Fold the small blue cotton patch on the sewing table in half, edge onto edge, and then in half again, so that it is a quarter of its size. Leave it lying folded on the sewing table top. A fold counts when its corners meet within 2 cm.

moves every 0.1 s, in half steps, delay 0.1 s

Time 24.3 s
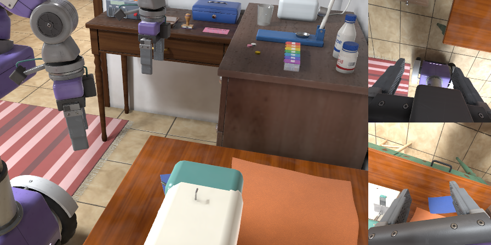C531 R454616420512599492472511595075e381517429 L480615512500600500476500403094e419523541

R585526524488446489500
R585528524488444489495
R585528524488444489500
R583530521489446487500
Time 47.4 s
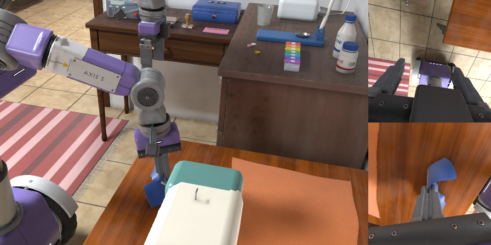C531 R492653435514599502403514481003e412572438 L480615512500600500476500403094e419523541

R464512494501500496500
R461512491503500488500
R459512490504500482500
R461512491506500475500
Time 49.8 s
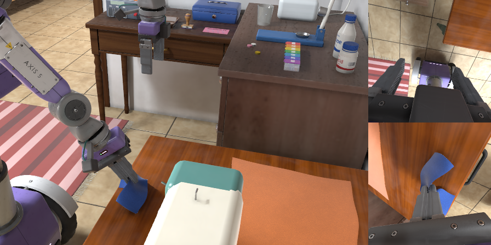C531 R475652432549587509415550483003e397544421 L480615512500600500476500403094e420523541

R549480511498500516500
R560484514496500518500
R564492515496500516500
R560496514498500510500
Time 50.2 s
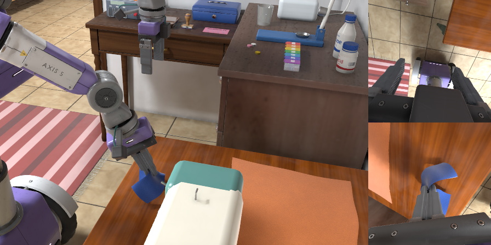C531 R487647434538592507410539482003e399554419 L480615512500600500476500403094e419523541

R547498509499500506500
R533500508
R518502504
hold
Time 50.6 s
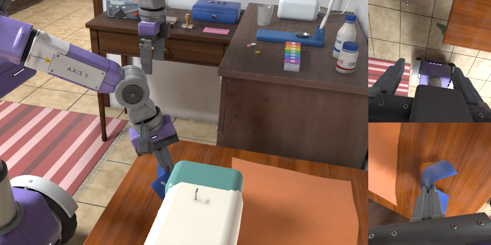C531 R496647436534594507408535482003e406563426 L480615512500600500476500403094e419523541

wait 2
R500500498
hold
R500500500
hold
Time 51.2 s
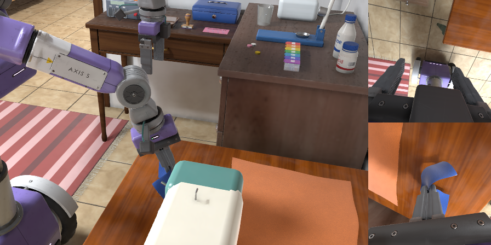C531 R497647436535594507408535482003e407564427 L480615512500600500476500403094e420523541

hold
hold
hold
hold
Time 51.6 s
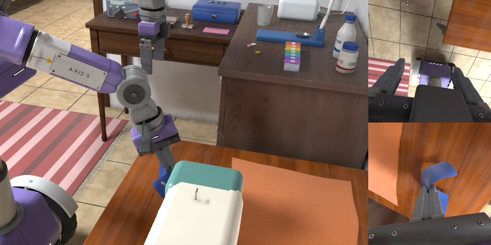C531 R496647436535594507408535482003e407564427 L480615512500600500476500403094e420523541

hold
hold
R506496501502500490500
R514494501505500481500
R518492502505500470500
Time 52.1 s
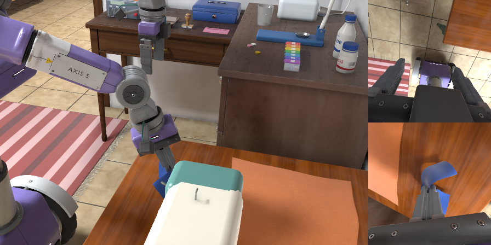C531 R497647437537592507409538482003e406563426 L480615512500600500476500403094e420523541

R522492503506500464500
R522492503506500464500
R521492505506500464500
R519496506508500465500
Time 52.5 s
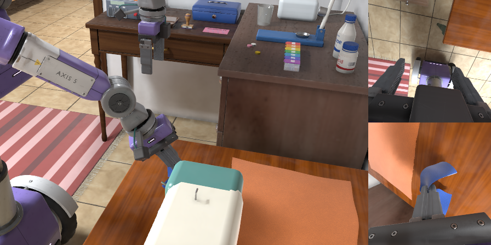C531 R501645437558581511421559484003e403560422 L480615512500600500476500403094e420523541

R513498505507500469500
R510496502505500479500
R508494500501500486500
hold
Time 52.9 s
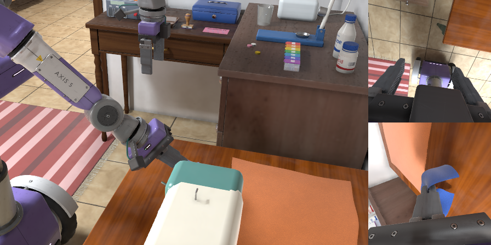C531 R504645438574565515436576488003e406555428 L480615512500600500476500403094e420523541

hold
hold
hold
hold
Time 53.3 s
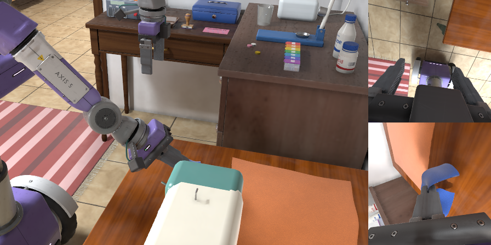C531 R505645438576563515438577488003e407555430 L480615512500600500476500403094e420523541

hold
hold
hold
hold
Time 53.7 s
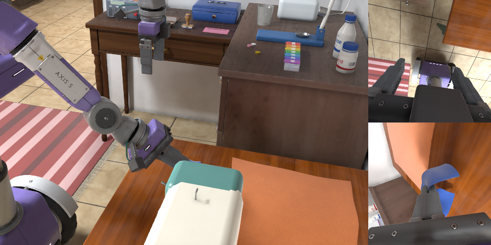C531 R505645438576563515438577488003e407555430 L480615512500600500476500403094e420523541

R496506501501500494500
R488514497503500486500
R481516495508500483500
R477516495512500484500
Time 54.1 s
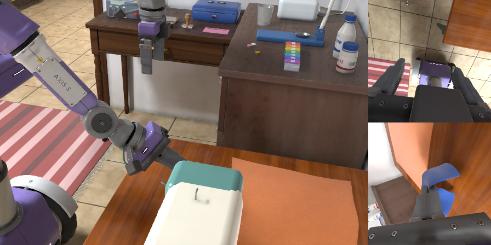C531 R504646438579560515442580489003e407555432 L480615512500600500476500403094e420523541

R471516493519502488500
R468514495527502490500e486522464
R468512495528500494500
R468512495527500498500
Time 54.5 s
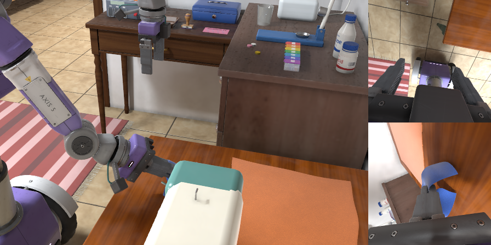C531 R497649436584549522449586501003e405559426 L480615512500600500476500403094e420523541

R464512494518500500500
R463512493510500502500
R464510494501500502500
R467510492497498503500
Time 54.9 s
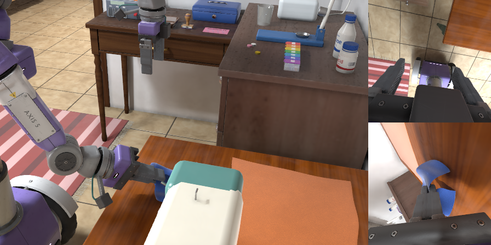C531 R490652435584545528450585513003e402561420 L480615512500600500476500403094e419523541

R481506495
R494502499498500500500
hold
R500500502500500500500
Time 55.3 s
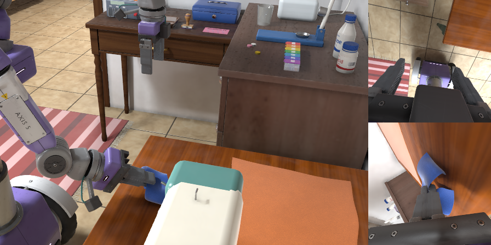C531 R485653434584547528449585512003e401560418 L480615512500600500476500403094e419523541

hold
hold
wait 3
R504492501488496516500 L501506486496512493493
R508482502477494529500 L504510472493522486486
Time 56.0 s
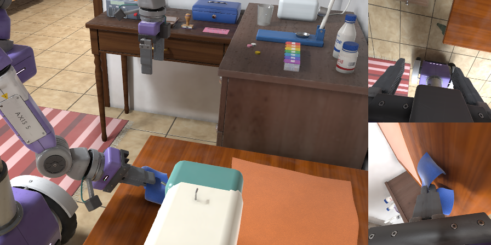C531 R485653434584547528449585511003e401559419 L480615512500600500476500403094e419523541

R508480502477496528500 L504510472493520486500
R506490501485498519500 L504510476492516490500
R508494500490498516500 L503510478494514492500
R508492502491498514500e495494495 L503508478496512491500
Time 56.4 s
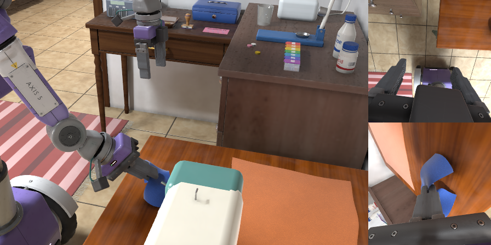C531 R487650435573565523434575498003e402550424 L481617507509599494462498408082e419522542

R505490503491498514500e491496488 L503508478496512491500
R506492501491498514500e496498493 L503508478494514492493
R512496501491498514500e518488537 L505510479494514492500
R512496501490500516500 L505510477494514490500
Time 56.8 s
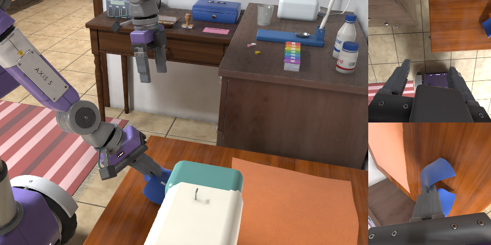C531 R488648435566573519427568492003e401549423 L482618502514599490454497411074e419522542

R511492505492500519500 L504510476494514490500
R512490501492500519500 L503510478494514490500
R512494501492500519500 L504510476494514490500
R512496501492500519500 L504510472494516490493
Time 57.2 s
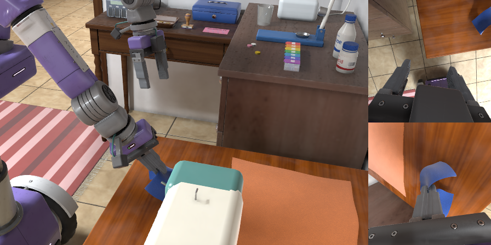C531 R491647435555583514418556486003e409545443 L483621497520597483443497418073e419523542

R519496505492500527500 L508516459491524484500
R527496506489500537500 L509524443487534476487
R525498506490500535500 L512528431486540474500
R518502504494502527500 L512528431486542474500
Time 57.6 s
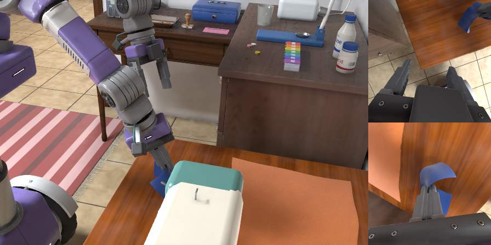C531 R495646436536593508409537482003e414555459 L484625487527592472429500430063e422526541

R508502500496502516500 L511528429484542474500
L511528429482542473500
R501498502 L512528431484542474500
L512526433484542474500
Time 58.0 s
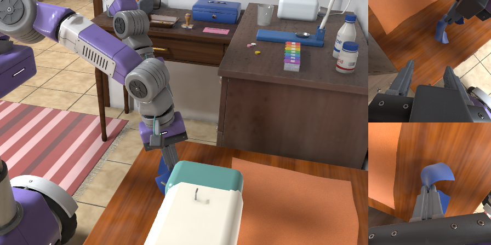C531 R497646436524597504405524482003e416567459 L487631472532582452411509455060e428536543

L511522445485536476500
L509516461486528480500
L505508479493518488500
L501502494497506495500
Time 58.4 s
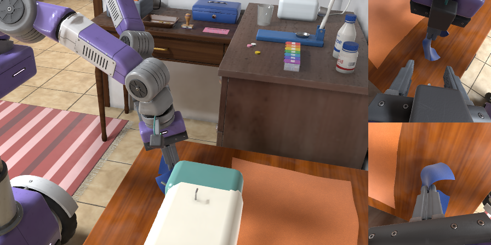C531 R498646437524597504405524482003e416566459 L489636460530570436405522479060e435553548

hold
hold
hold
hold
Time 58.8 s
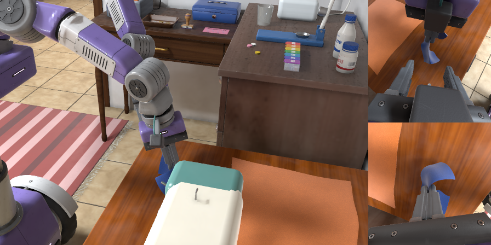C531 R498646437524597504405525482003e416566459 L489636459530569434405524481060e436555549

hold
hold
hold
hold
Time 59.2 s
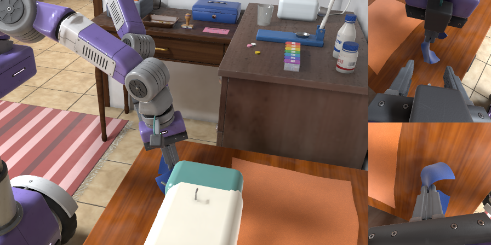C531 R498646437524597504405525482003e416566459 L489636459530569434405524481060e436555549

hold
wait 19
L505518489496502499500
L509536478492502498500
L513552470492502498500
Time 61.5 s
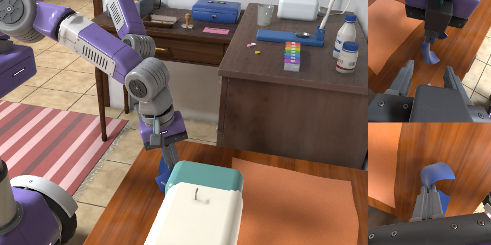C531 R497646437524597504405525482003e416566459 L490637458530568433405524482060e436557549

L516552465492502498490
L515544471492502498500
L513528478494500499468
L511514488
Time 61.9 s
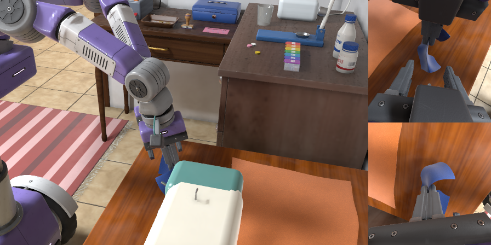C531 R498646437524597504405525482003e416566459 L493648451529563429405524482060e438574547

L510504494498500500460
L508498500500500500460
L507498504500500500467
hold
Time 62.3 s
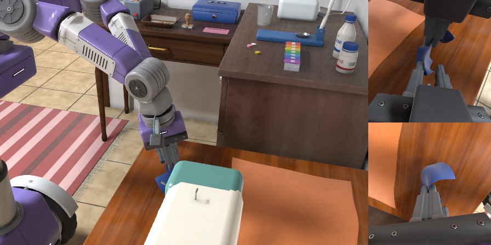C531 R498646437524597504405525482003e416566459 L495650450530563428405524482019e438578546

L502500500
hold
hold
hold
R500504500 L496502501512498503500
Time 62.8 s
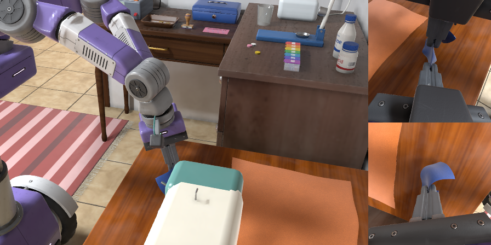C531 R497646437524597504405524482003e416566459 L496649450530562428405524482003e438579546

R498508500 L495504503523494505500
R494514501 L493508504530492505500
R491518502 L488510507530494505500
R485518505 L483512510528494504500
